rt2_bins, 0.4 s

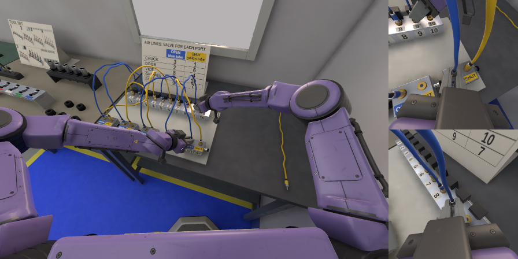R 694 -36 930, 55 47 -69, 65 -76 0, 11. L 475 8 931, 47 -55 -69, -77 -64 -1, 11. Base. Camera 119 -2 1487, 60 -2 -80, -3 -100 0

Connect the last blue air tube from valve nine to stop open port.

0 129 128 135 128 128 128 254 129 128 135 128 128 128 254 128 128 128
